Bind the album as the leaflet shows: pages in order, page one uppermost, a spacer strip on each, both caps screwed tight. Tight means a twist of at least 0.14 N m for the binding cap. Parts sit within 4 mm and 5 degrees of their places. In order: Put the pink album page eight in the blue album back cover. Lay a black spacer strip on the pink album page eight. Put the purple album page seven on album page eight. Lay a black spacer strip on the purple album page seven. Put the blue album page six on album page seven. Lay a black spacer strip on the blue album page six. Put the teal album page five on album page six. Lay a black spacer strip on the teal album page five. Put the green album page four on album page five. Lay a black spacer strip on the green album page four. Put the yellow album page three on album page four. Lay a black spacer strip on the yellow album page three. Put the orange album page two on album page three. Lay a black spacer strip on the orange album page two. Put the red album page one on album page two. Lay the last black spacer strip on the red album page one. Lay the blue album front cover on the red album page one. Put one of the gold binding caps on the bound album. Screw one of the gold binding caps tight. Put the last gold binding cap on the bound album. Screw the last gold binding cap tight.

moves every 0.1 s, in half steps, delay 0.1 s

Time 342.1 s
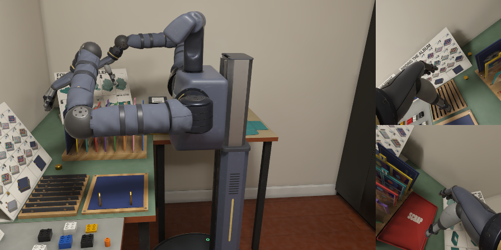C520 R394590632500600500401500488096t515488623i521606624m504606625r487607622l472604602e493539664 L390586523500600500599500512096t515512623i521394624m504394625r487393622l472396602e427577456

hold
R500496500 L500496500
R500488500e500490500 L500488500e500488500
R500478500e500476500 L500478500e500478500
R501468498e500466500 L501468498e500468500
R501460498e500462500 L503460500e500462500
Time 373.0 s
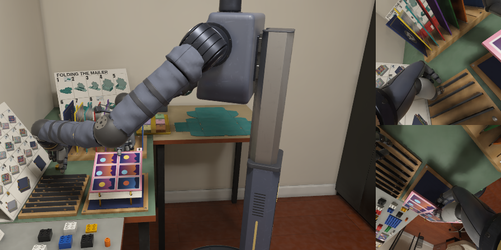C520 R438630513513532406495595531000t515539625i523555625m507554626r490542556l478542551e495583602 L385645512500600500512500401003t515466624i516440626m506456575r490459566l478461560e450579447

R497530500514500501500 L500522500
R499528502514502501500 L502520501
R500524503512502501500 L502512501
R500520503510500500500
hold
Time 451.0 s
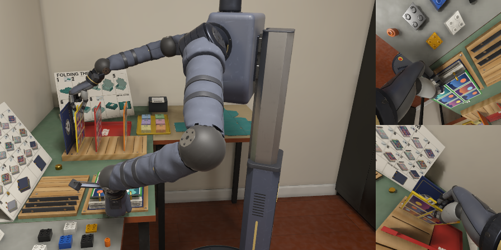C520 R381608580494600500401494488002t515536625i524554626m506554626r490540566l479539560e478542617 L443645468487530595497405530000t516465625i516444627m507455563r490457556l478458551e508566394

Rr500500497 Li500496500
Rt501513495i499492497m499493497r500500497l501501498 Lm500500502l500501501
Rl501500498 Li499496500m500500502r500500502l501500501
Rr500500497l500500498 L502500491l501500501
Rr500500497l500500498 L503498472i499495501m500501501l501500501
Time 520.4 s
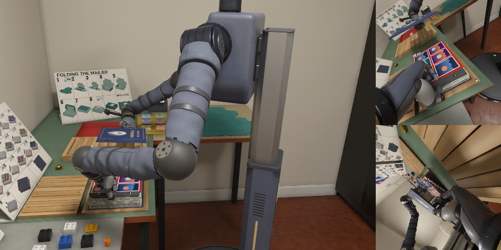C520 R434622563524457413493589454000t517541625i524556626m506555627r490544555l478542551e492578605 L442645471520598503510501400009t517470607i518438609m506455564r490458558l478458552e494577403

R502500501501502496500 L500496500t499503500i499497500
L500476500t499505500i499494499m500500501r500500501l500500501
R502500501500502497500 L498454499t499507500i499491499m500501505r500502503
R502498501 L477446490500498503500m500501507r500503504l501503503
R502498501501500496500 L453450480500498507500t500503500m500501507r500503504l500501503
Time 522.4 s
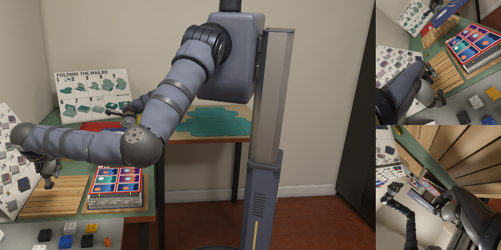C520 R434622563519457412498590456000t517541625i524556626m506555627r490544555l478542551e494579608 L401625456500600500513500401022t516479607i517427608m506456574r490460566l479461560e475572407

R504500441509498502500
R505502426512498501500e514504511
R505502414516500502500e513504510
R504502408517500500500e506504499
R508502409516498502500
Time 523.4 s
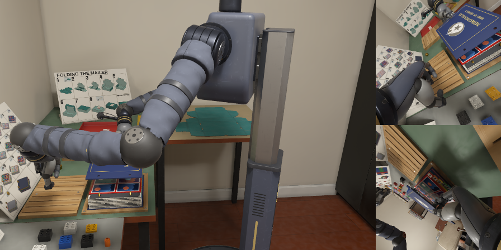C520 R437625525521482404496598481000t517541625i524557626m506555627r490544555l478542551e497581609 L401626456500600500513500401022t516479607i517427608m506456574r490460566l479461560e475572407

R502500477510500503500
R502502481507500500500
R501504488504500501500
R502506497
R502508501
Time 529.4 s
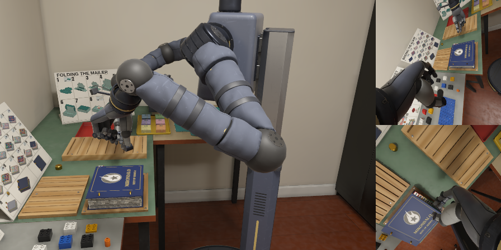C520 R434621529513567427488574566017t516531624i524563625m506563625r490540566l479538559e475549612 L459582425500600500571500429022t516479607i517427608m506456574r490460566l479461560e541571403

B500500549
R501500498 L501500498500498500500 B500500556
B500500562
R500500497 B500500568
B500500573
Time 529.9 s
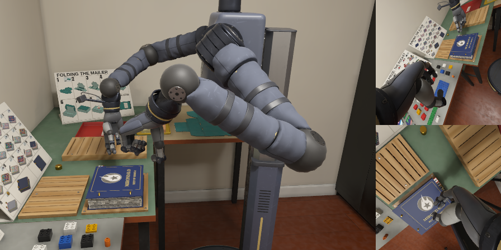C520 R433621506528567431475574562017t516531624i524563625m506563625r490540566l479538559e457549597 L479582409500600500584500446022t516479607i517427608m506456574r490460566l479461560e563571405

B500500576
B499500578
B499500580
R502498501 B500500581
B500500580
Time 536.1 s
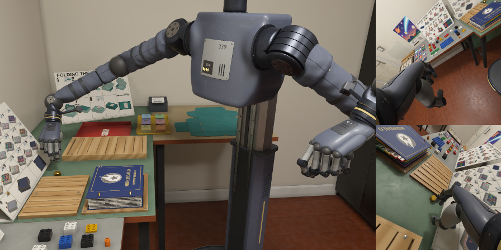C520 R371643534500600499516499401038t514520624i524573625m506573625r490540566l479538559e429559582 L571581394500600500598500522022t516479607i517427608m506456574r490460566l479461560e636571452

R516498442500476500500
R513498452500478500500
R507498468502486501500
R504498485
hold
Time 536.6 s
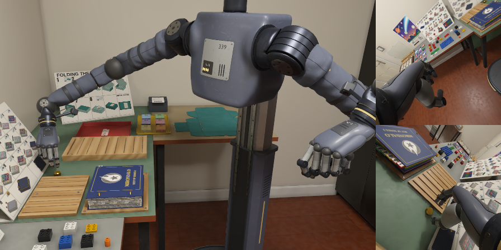C520 R373642522500600500532500405038t514520624i524573625m506573625r490540566l479538559e426560575 L571582394500600500598500522022t516479607i517427608m506456574r490460566l479461560e636571452

hold
hold
R502518501
R500536503
R502540501
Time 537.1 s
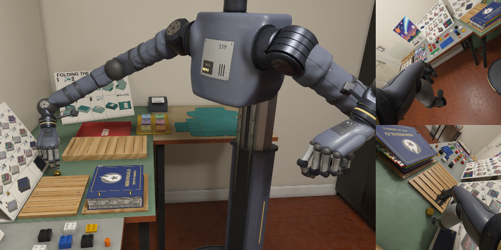C520 R374645522500600500532500405038t514520624i524573625m506573625r490540566l479538559e426561574 L572582394500600500598500522022t516479607i517427608m506456574r490460566l479461560e636571452

R500536500
R500532500
R500524500
R500514500
Ri500502500m500503501
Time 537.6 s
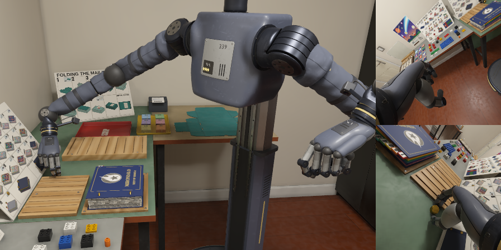C520 R374652522500600499532499405036t514520624i523571625m506571624r490540566l479538559e426566568 L572582394500600500598500521022t516479607i517427608m506456574r490460566l479461560e636571452

R500512500i500503500m500504502
hold
Rt501504501i500498501m500500503
Rt501511501i500491501m500492502
Rt501506499i500498500m500500501r500501499l500501500
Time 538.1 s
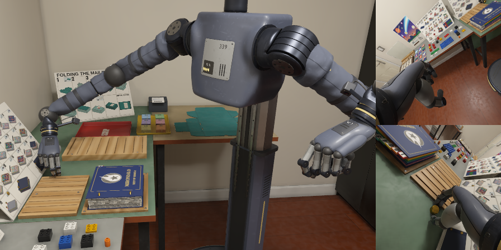C520 R374652522499600499532499405032t515522625i523570625m506569624r490540566l479538559e426566568 L572582394500600500598500522022t516479607i517427608m506456574r490460566l479461560e636571452

Rt501518496i499491498m500494499r500500497l500501498
Rt502526491i499487496m500490497l501500497
Rt502527491i498485496m499488497r500500497l501500497
R500500500r500500497l501501497
R502478501t502525490m500489496r500500497l501500498
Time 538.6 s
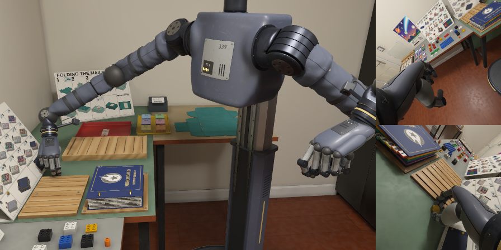C520 R374653522500600499532500405018t515531624i524564625m506563624r490540563l479539556e426566567 L572582394500600500598500522022t516479607i517427608m506456574r490460566l479461560e636571452

R506454499500496500500r500500497l500500498
R530448480497476500500t502519493m500492497r500500497l500500498
R558452459496456502500t499484506i502506502m500507504r500500502l499501504e496474522
R580460443496442502500l500500506e493478510
R589468434497434500500l500499505
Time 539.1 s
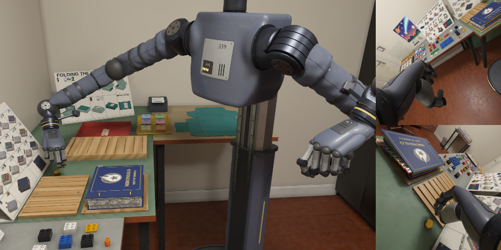C520 R383641516499600498553499415002t516541621i523558624m506558624r490540561l479540556e426561574 L571581394500600500598500522022t516479607i517427608m506456574r490460566l479461560e636571452

R590472430498432499500r500500502
R587470427500432500500r500500502
R585474423499430502500r500500502
R583478419500430503500r500500502
R579482417503432502500e485510416
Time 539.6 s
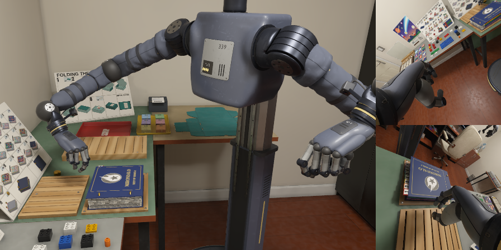C520 R407634496499600496594499465015t515532624i524562625m506561625r491540564l479539559e423561567 L571581394500600500598500522022t516479607i517427608m506456574r490460566l479461560e636571452

R576484415503432502500r500501501e487508403
R572486414504434501500e494508391
R567488418506440499500
R549490434504454498500
R532494457504468498500
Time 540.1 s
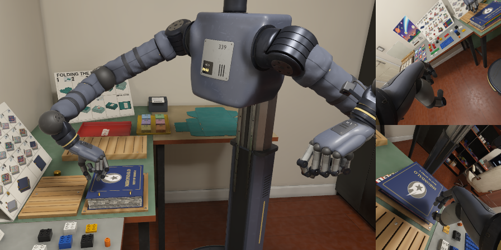C520 R427630473500600499597501525015t515532624i524562625m506561625r491540566l479539559e421564540 L571582394500600500598500522022t516479607i517427608m506456574r490460566l479461560e636571452

R516502479501484498500
R505508494
R500510500500500500500
R500508500
R501506498
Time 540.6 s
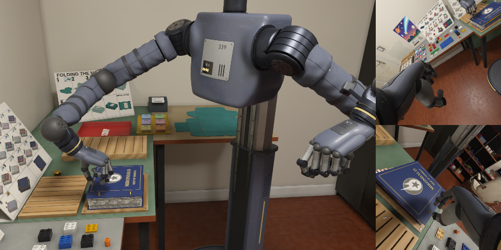C520 R430631469500600500593500536015t515532624i524562625m506561625r491540566l479539559e423565530 L571581394500600500598500521022t516479607i517427608m506456574r490460566l479461560e636571452

R501504498
hold
hold
R495498506495516506500t500495500i500505500m500505500
R493498510492532511500t500489500i500512500m500512500
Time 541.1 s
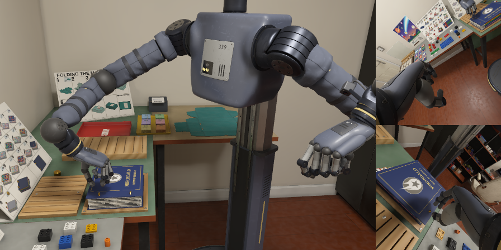C520 R430632469500600500594500534015t515531624i524562625m506562625r491540566l479539559e423565530 L571582394500600500598500522022t516479607i517427608m506456574r490460566l479461560e636571452

R491496516486548515500
R488496519481560518500
R483496520478566519500e499490604
R481500518475568516500
R476504515474568515500
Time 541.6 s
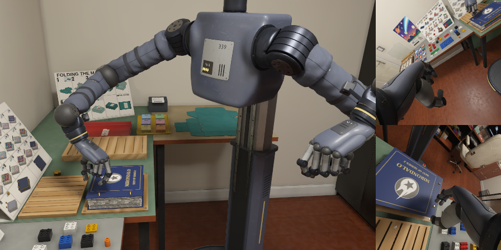C520 R425631473480598490597517481037t515521624i524573625m506573625r491540566l479539559e422564551 L571581394500600500598500521022t516479607i517427608m506456574r490460566l479461560e636571452

R472506514473566512500
R465510514473566510500
R458516513471566506500
R449520514472568501500
R441524516474568498500
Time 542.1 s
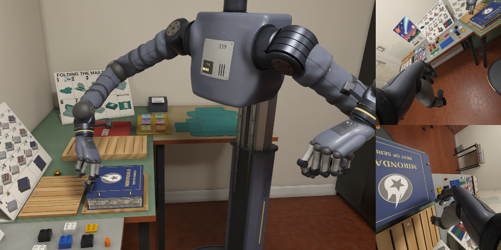C520 R415634476463592484563512424038t515521624i524574625m506573625r491540566l479539559e427563574 L572582394500600500598500522022t516479607i517427608m506456574r490460566l479461560e636571452

R436524522475568496500
R434524528476568492500
R435520536480568487500
R440516543481568486500
R447514548482570484500
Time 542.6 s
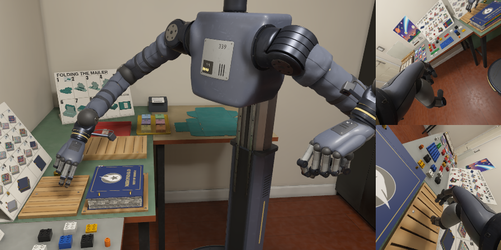C520 R398639484463592489504490401038t515521624i524574625m506573625r491540566l479539559e435568583 L571582394500600500598500522022t516479607i517427608m506456574r490460566l479461560e636571452

R451512556485570484500
R454508561488570483500
R458506563488572483500
R459508564489572482500
R462508567490572480500
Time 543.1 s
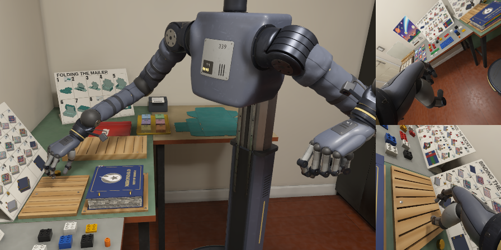C520 R386641499474596496441481422038t515521624i524574625m506573625r491540566l479539559e451581588 L571582394500600500598500522022t516479607i517427608m506456574r490460566l479461560e636571452

R464508565493572480500
R464508565494570478500
R465506564496568479500
R468506559498566479500
R475506546500552483500
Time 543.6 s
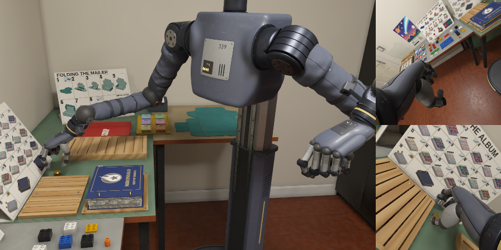C520 R376642517492600499403492476038t515521624i524574625m506573625r491540566l479539559e461591581 L571582394500600500598500522022t516479607i517427608m506456574r490460566l479461560e636571452

R483504530501536488500
R494504515500518493500
R498502506
hold
hold
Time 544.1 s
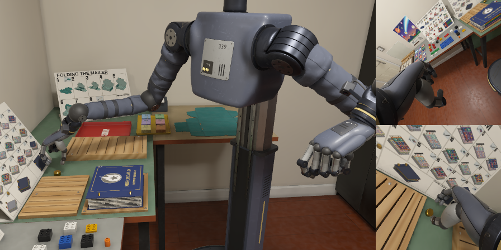C520 R373642523500600500400500498038t515521624i524574625m506573625r491540566l479539559e461594575 L571582394500600500598500522022t516479607i517427608m506456574r490460566l479461560e636571452

R500520500
R500538500
R503540500
R503534500
R503530500
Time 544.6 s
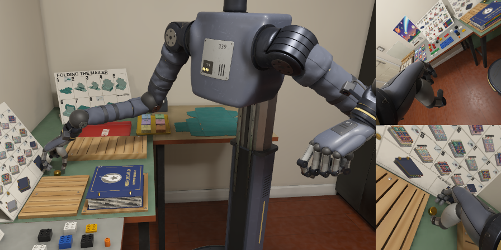C520 R374649522500600500400500498038t515521624i524574625m506573625r491540566l479539559e461595574 L571582394500600500598500522022t516479607i517427608m506456574r490460566l479461560e636571452

R500524500
R500512500
R500504500
hold
hold
Rt500504500i500497500m500496500
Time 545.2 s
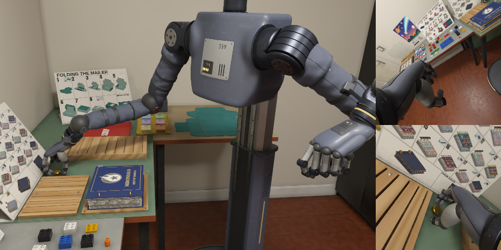C520 R374654523500600500400500498038t515521624i524574625m506573625r491540566l479539559e462596572 L571582394500600500598500522022t516479607i517427608m506456574r490460566l479461560e636571452

Rt500511500i500489500m500489500
hold
Rt500503499i499500500m500499499
Rt501511497i499498499m500496498r499500499l500501499
Rt502521493i499492497m500491496r499500497l501500497
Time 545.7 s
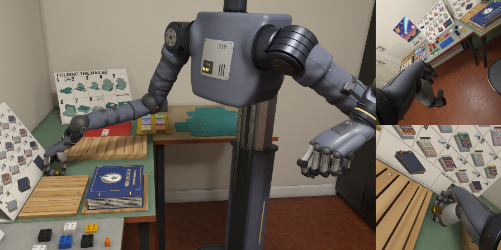C520 R374654523500600500400500498022t515529624i524566625m506566625r491540566l479539559e462596572 L571582394500600500598500522022t516479607i517427608m506456574r490460566l479461560e636571452

R500496500t502525491i499488496m500487495l501500497
R500474500i498488496r500500497l501501497
R503450500500496500500t502523491i498487496m499487495r500500497l501501498
R516448489502476497500l500500498
R527456478504454495500r500501497l500500498
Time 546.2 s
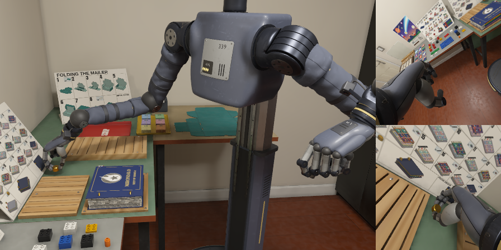C520 R374647522500600500400500494017t516533623i524565624m506564624r490540561l479540555e462595574 L571582394500600500598500522022t516479607i517427608m506456574r490460566l479461560e636571452

R534468468504440495500i498488497l500500498
R536478465503434492500
R538484463502432491500r500501497l500501498
R537484460500430493500
R542484461499430494500t502522492
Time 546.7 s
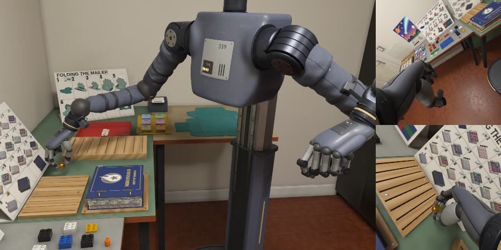C520 R384639513504600505420506440016t516533623i524564625m505564625r490542557l478541552e455585585 L571582394500600500598500521022t516479607i517427608m506456574r490460566l479461560e636571452

R542482461498430496500
R542484461500430497500t501521492i498489496m501489495r500501499l500501499
R543486462498430499500t501520493
R544486461498430499500t501519493i498490497m500489496
R544486458498430499500
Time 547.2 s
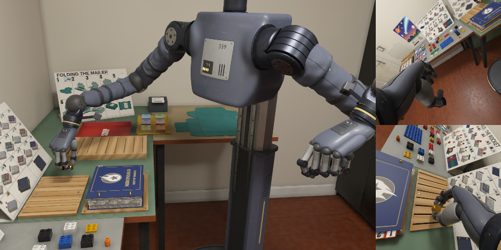C520 R396635503502600508474508404016t516533623i524564625m506564625r490543556l478542551e446577587 L571582394500600500598500522022t516479607i517427608m506456574r490460566l479461560e636571452

R544486455498430499500
R542488457498430499500
R541488458496430499500
R540492460496430499500
R540494463498432499500
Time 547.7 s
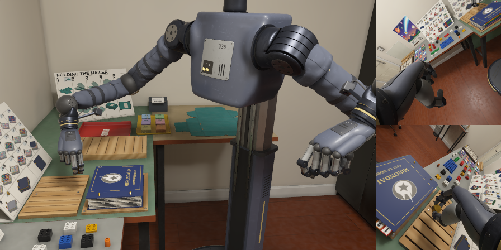C520 R408632491497600506540506409016t516533623i524565625m505564625r490543556l478542551e439577577 L571582394500600500598500522022t516479607i517427608m506456574r490460566l479461560e636571452

R540494463498432499500
R539494462500430497500
R538494463500430497500
R534494465500432497500
R532494467500432497500
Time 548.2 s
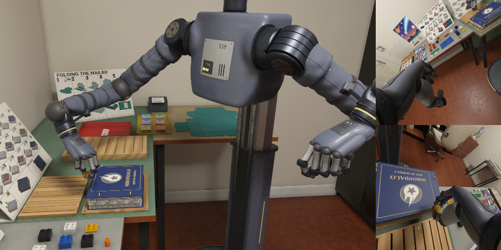C520 R418631481496600502588504453016t516533623i524565625m505564625r490543556l478542551e433579559 L571582394500600500598500522022t516479607i517427608m506456574r490460566l479461560e636571452

R534494468500432497500
R534496468500432497500
R532496467501434496500t500519493e490484427
R528496469501438496500e482470434
R520496477500452497500e482466451
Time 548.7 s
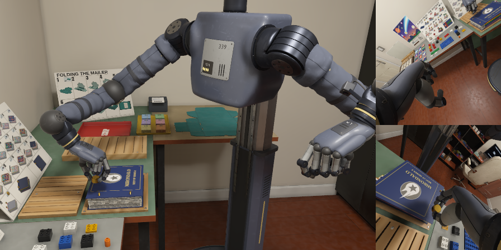C520 R428630472499600500599501515016t516533623i524564625m505564625r490543556l478542551e430576539 L571582394500600500598500522022t516479607i517427608m506456574r490460566l479461560e636571452

R514498485500468497500e487472468
R506504495498484499500e491482486
R501510498e495492494
R499510502e498498499
R500506500
